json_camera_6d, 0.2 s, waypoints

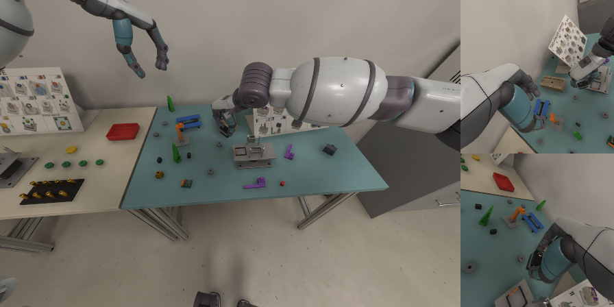R -20 -102 614, 3 57 82, -65 -61 45, 21, tips 21 29 153, 22 86 155, 8 55 79. L -232 -253 448, 2 66 75, -57 63 -54, 50, tips 21 -23 153, 30 -93 154, 6 -93 154. Base. Head 11 51. Camera 559, 0 -63 -77
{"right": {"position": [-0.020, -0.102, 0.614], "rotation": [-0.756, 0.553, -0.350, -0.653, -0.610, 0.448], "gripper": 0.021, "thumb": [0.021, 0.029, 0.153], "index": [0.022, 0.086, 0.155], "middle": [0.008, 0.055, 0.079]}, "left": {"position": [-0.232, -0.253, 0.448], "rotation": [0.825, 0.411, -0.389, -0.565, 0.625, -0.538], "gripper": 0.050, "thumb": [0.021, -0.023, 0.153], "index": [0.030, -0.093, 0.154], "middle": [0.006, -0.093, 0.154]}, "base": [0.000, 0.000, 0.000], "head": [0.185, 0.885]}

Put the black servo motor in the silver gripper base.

{"right": {"position": [0.002, -0.085, 0.607], "rotation": [-0.632, 0.632, -0.449, -0.775, -0.508, 0.376], "gripper": 0.005, "thumb": [0.023, 0.044, 0.150], "index": [0.024, 0.071, 0.152], "middle": [0.008, 0.055, 0.079]}, "left": {"position": [-0.232, -0.253, 0.449], "rotation": [0.825, 0.411, -0.388, -0.565, 0.625, -0.539], "gripper": 0.050, "thumb": [0.021, -0.022, 0.153], "index": [0.030, -0.093, 0.154], "middle": [0.006, -0.094, 0.154]}, "base": [0.000, 0.000, 0.000], "head": [0.185, 0.885]}
